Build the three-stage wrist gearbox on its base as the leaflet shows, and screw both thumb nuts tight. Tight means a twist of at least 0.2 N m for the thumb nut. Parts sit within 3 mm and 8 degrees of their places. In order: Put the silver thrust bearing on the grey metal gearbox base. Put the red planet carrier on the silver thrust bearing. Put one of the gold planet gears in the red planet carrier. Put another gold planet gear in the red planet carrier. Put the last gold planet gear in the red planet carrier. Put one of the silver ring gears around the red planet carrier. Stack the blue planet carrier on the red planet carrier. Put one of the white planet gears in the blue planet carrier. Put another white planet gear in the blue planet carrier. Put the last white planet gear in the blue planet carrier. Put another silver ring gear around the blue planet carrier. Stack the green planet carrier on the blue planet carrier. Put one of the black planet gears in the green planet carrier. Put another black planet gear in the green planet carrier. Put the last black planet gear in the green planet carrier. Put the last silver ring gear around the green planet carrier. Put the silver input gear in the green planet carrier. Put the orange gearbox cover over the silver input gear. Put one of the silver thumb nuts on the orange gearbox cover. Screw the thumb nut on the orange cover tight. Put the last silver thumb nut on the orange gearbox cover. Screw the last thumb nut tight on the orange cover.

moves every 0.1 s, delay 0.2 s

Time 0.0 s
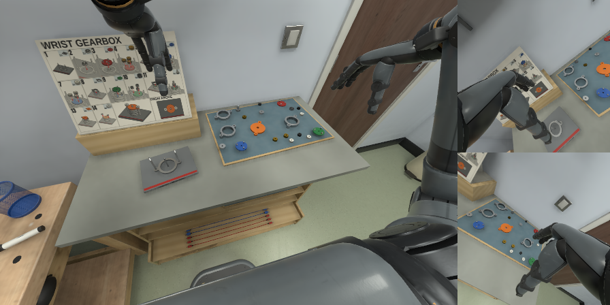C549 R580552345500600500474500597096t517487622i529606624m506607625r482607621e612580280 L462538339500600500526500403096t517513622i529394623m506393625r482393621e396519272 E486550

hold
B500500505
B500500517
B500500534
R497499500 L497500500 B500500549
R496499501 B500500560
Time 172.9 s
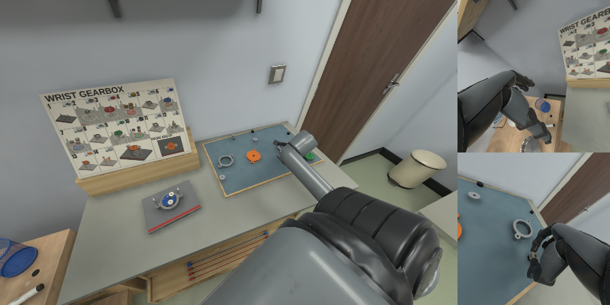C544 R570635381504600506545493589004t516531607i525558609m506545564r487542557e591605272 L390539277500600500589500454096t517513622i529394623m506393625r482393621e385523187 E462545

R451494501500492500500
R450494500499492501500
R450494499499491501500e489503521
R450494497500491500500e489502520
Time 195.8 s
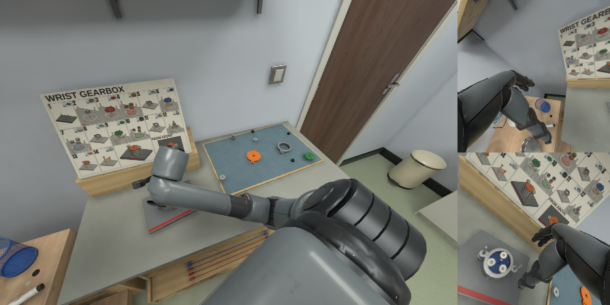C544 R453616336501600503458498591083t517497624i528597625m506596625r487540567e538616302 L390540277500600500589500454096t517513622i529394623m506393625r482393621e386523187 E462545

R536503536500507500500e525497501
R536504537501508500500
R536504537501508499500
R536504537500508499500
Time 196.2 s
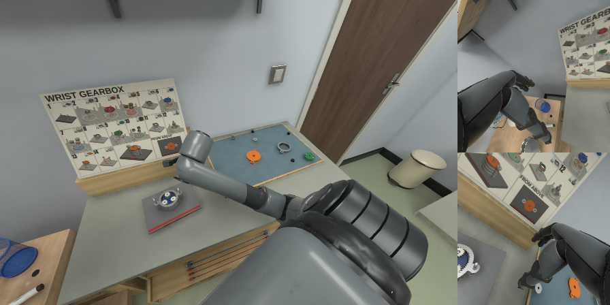C544 R468617352501600502468498595083t517497624i528597625m506596625r487540567e549615303 L390540277500600500589500454096t517513622i529394623m506393625r482393621e386523187 E462545

R537504536500508500500
R538504534501508500500
R539503533501508500500e518494500
R540503531500509500500
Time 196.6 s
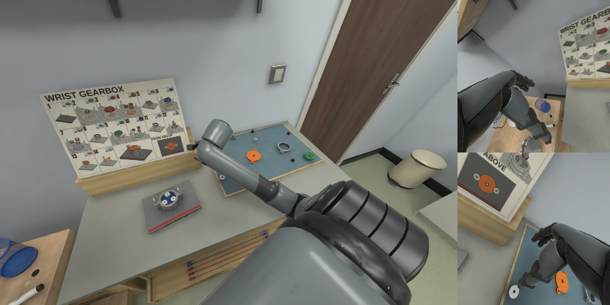C544 R484619369502600502480499598083t517497624i528597625m506596625r487540567e557614302 L390539277500600500589500454096t517513622i529394623m506393625r482393621e386523187 E462545

R542504529501509500500
R544504527501508500500
R546504524500508500500
R547504521500509500500
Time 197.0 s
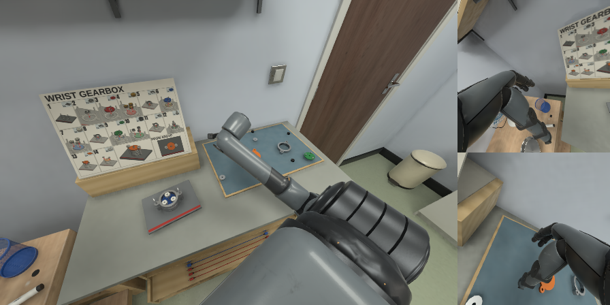C544 R502620382501600502493498600083t517497624i528597625m506596625r487540567e564612302 L390540277500600500589500454096t517513622i529394623m506393625r482393621e386523187 E462545

R548504518501509499500
R549504514501508499500e518495491
R550504511500508500500e518495490
R550504508500509500500e516497488
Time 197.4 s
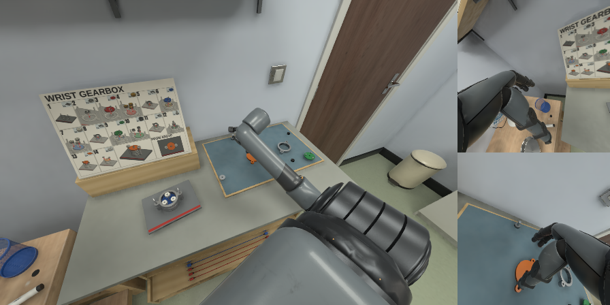C544 R523622392502600502506498600083t517497624i528597625m506596625r487540567e570610299 L390540277500600500589500454096t517513622i529394623m506393625r482393621e386523187 E462545

R551505504501509500500
R551504500501508499500
R551504497500508499500
R551504495500508500500
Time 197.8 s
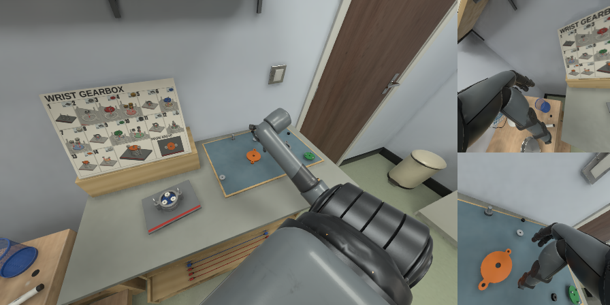C545 R546624395501600502518498598083t517497624i528597625m506596625r487540567e577609294 L390540277500600500589500454096t517513622i529394623m506393625r482393621e386523187 E462545

R551505493500508500500
R551504493500508500500
R551504492500507499500
R551504492500507499500
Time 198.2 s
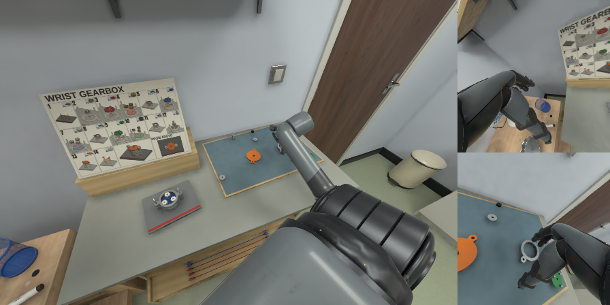C544 R568626393501600502530498595083t517497624i528597625m506596625r487540567e583608286 L390540277500600500589500454096t517513622i529394623m506393625r482393621e386523187 E462545

R550505492500507500500e511494487
R547506493500507500500
R543507494500507499500
R532509495500506499500
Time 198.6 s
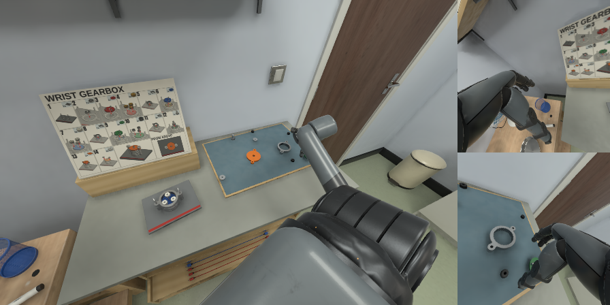C544 R590628390501600501540498592083t517497624i528597625m506596625r487540567e587606280 L390540278500600500589500454096t517513622i529394623m506393625r482393621e386523187 E462545

R520510497500506500500
R509507499
hold
hold
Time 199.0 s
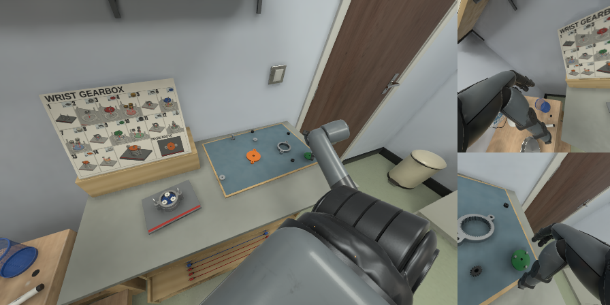C544 R603632388501600501548498588083t517497624i528597625m506596625r487540567e589606278 L390540277500600500589500454096t517513622i529394623m506393625r482393621e385523187 E462545

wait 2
R498509499t500504500i500496500m500496500
R497518499t500509500
R498520500t500505500i500496500m500496500
R499516500i500496500m500495500
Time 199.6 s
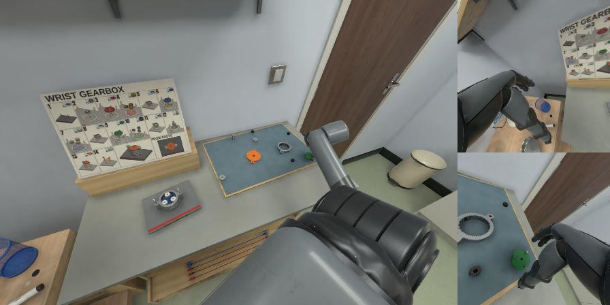C544 R602634388502600501548498588082t517497624i528596625m506596625r487540567e588606277 L390540277500600500589500454096t517513622i529394623m506393625r482393621e385523187 E462545

R500509500t500502500i500496500
R500503500501500499500t500498500i500501500m500500499
R500500500t500506500i500498500m500498499r500500499
Rt500499500m500499500r500499500
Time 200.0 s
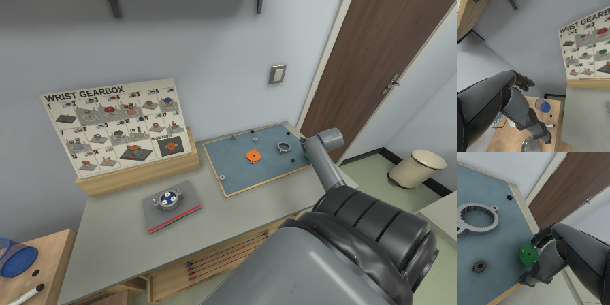C544 R602641388502600501548498588070t517503624i528590625m506590625r487540567e587608276 L390540277500600500589500454096t517513622i529394623m506393625r482393621e386523187 E462545

Rt500502500i500498500m500497500r500500499
Rt500498500r500500501
Rt500505499i499494500m500493500
Rt500509499i499489499m500488500
Ri499489499m500488500
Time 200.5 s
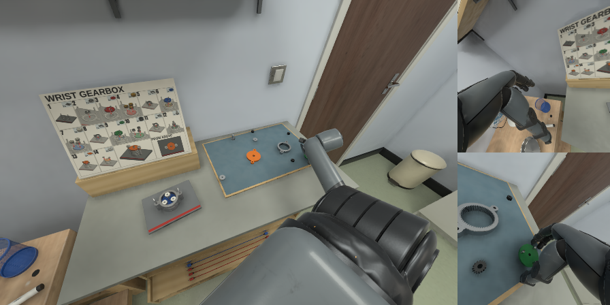C544 R602641388503600502548497588067t517505624i527589625m506588624r487540566e586608276 L390540277500600500589500454096t517513622i529394623m506393625r482393621e386523187 E462545

Rt500511500i499489500m500488500
Rt500511500i499488500m500488500
Rt500506500i499492500m500488500
Rt501507499i500497499m500499499r500500498
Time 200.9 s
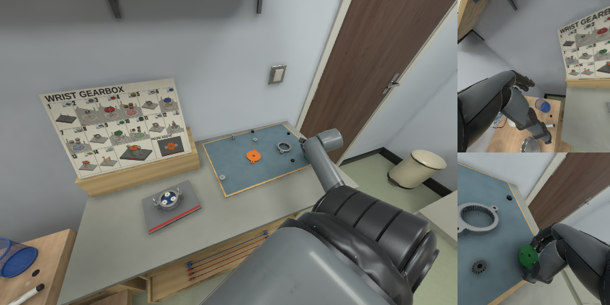C544 R602641388503600502548497588046t517514623i526578624m506575624r487540567e586608276 L390540277500600500589500454096t517513622i529394623m506393625r482393621e386523187 E462545

Rt502518497i500494498m500497497r500500497
Rt502521496i500494498
Rt502519497i499491499m500495498r500500497
Rt502519497i499488499m500493498r500500497
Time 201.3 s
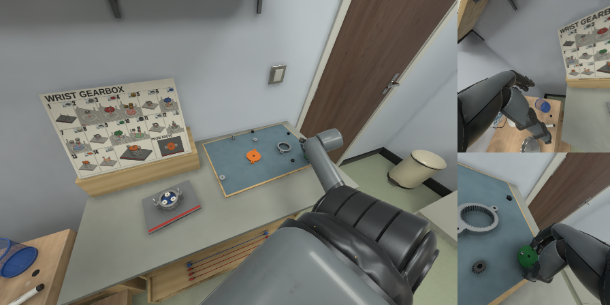C544 R602641388503600502548497588041t517515624i526576624m506570624r487540566e586608276 L390540277500600500589500454096t517513622i529394623m506393625r482393621e386523187 E462545

Rt502521496i499486498m500492497r500500497
Rt502522495i499485497m500491497r500500497
Rt502514497i499489498m500495498r500500497
R500499500t502514498m500496499
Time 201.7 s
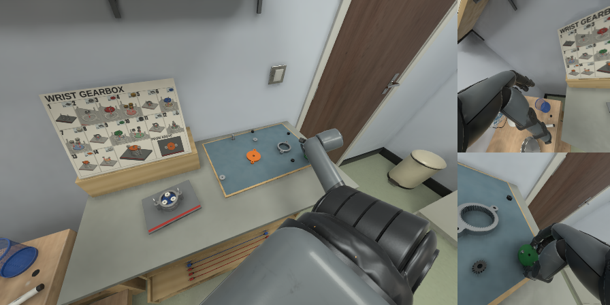C544 R602641388503600502548497588039t517518623i526577625m506570624r487540562e586608276 L390540277500600500589500454096t517513622i529394623m506393625r482393621e386523187 E462545

R500492500500499500500r500501497
R497484500500498500500
R487480502500495500500
R476480504500492500500r500501499
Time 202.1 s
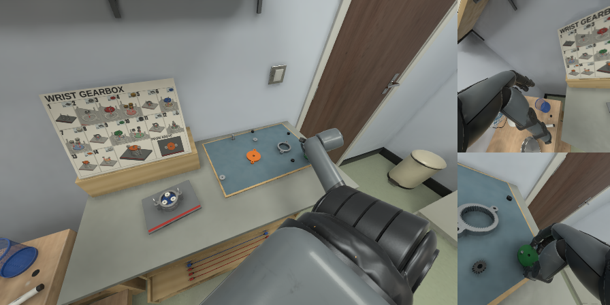C545 R602639388503600502548497588040t517517623i526577625m506570623r487540559e587608276 L390540277500600500589500454096t517513622i529394623m506393625r482393621e385523187 E462545

R464484506500490500500e503497506
R455488507499489500500
R451491508500489500500
R450493508500489501500r500501499
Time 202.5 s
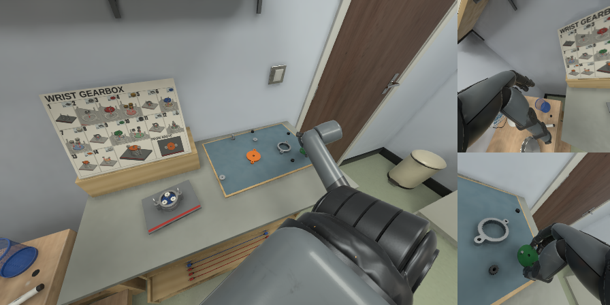C544 R592631390503600502538497593040t517517623i526577625m506570623r487542557e588606278 L390540277500600500589500454096t517513622i529394623m506393625r482393621e385523187 E462545

R450494508500488501500
R451494508500488500500
R451494508500488500500
R450495507500488501500
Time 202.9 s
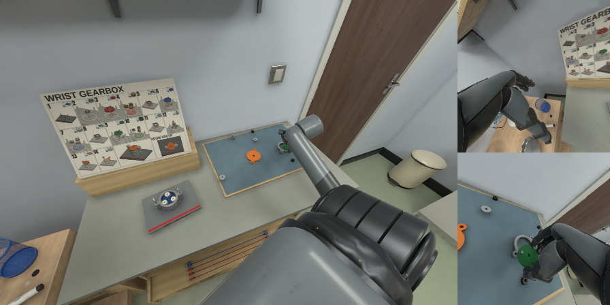C544 R570628393502600502521497598040t517517623i526577625m506570623r486543556e586607283 L390539277500600500589500454096t517513622i529394623m506393625r482393621e386523187 E462545

R450494505500487501500
R450494502500487500500t502516497
R450494498500487500500
R450494495500487500500t502515497
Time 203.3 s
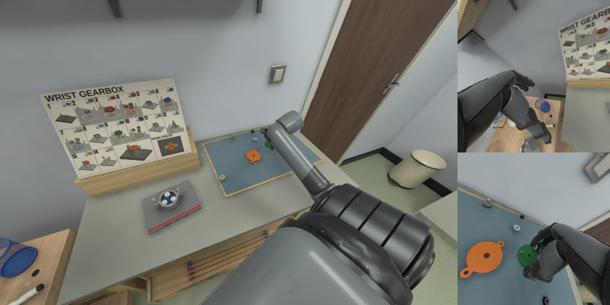C545 R548626395502600503503497600040t517517623i526577625m506570623r486543556e581607291 L390539277500600500589500454096t517513622i529394623m506393625r482393621e386523187 E462545

R451494492500487501500e492499512
R451494489500487501500
R452494485500487500500t502516497
R453494481500486500500
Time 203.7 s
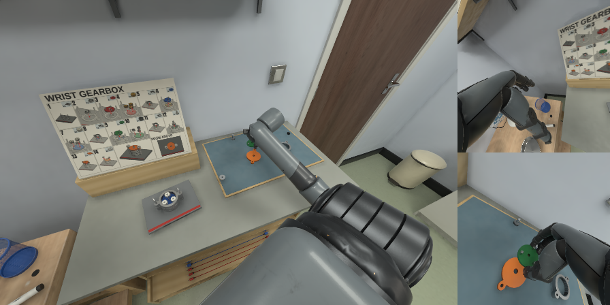C544 R526623393502600503483497598039t517517623i526577625m506570623r486543556e577607297 L390540277500600500589500454096t517513622i529394623m506393625r482393621e386523187 E462545

R455494478500486501500t502515498m500497500
R456494476500487501500
R458495474500487501500
R459495471500487500500
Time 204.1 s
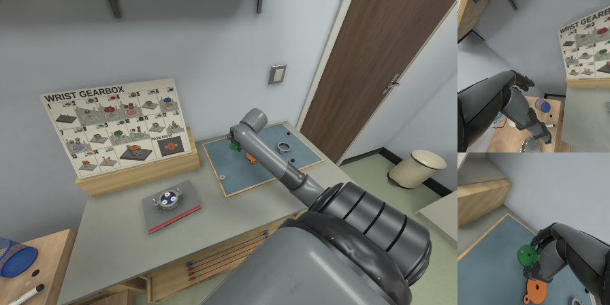C544 R505621385501600503463497593039t517517623i526577625m506570624r486543556e573608301 L390540277500600500589500454096t517513622i529394623m506393625r482393621e386523187 E462545

R460495469499487500500t503516497m500496498
R461494467499487501500i499489498
R463495466500487501500t502515498m500497499
R465495465500487500500
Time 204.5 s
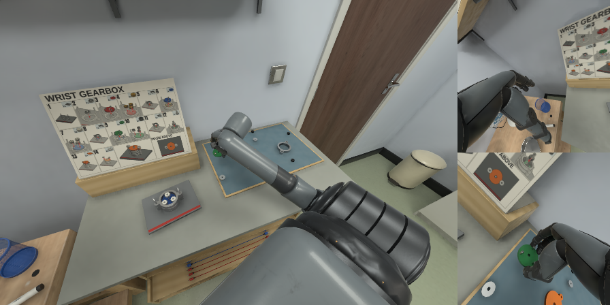C544 R487619372501600504445497584040t517517623i526577625m506570624r486543556e568609303 L390540277500600500589500454096t517513622i529394623m506393625r482393621e386523187 E462545

R465495464500487500500t502516497
R465495464500488501500t502515497i499490498
R465495464499488501500
R465495464499488500500t502516497i499488498m500496499
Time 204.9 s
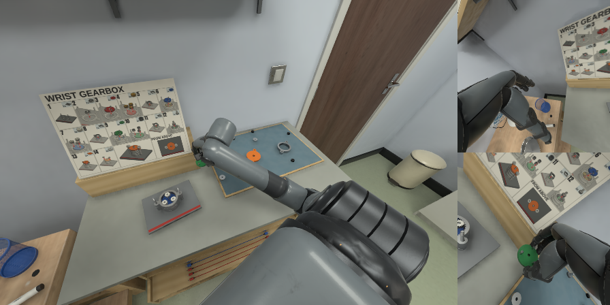C544 R471617357500600504430497571040t517517623i526577624m506570624r486543556e562610305 L390540277500600500589500454096t517513622i529394623m506393625r482393621e386523187 E462545

R465496463500489500500t502514497i499489498m500497499
R465497464500489500500t502515497i499488498m500496499
R467500466499489501500t502518497i499487498m500495499
R471505470499490501500t502521496i499486498m500494498
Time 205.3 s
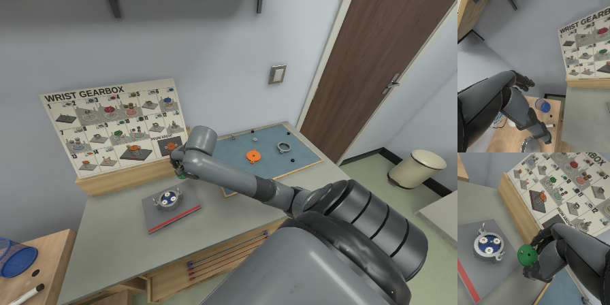C544 R456615340500600504419497558039t517518623i526578624m506570624r486543556e553611308 L390540277500600500589500454096t517513622i529394623m506393625r482393621e386523187 E462545

R480512479500491500500t502522495i499485497m500493498
R489518489500492500500t502525494i498481496m500490497
R496520496500495501500i498481497m500490498
R500519499t502518497i499485498m500494499
